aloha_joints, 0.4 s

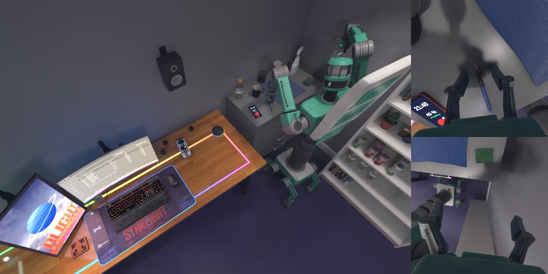R joints 170 -17 -40 107 20 -76 -44, 357 -429 492, 0 0 -100, 0 -100 0, 116. L joints 127 -11 25 98 -26 -30 20, 481 66 121, 3 -1 -100, -44 -90 0, 47. Torso joints 316. Base. Camera -497 1150 1581, 52 -22 -82, -47 -88 -6
[2.221, -0.198, 0.429, 1.706, -0.455, -0.532, 0.356, 0.40, 2.961, -0.294, -0.707, 1.875, 0.352, -1.332, -0.775, 1.00, 0.316, 0.000, 0.000, 0.000]

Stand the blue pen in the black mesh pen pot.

[2.218, -0.194, 0.430, 1.707, -0.455, -0.527, 0.355, 0.06, 2.960, -0.293, -0.707, 1.874, 0.352, -1.332, -0.775, 1.00, 0.316, 0.000, 0.000, 0.000]
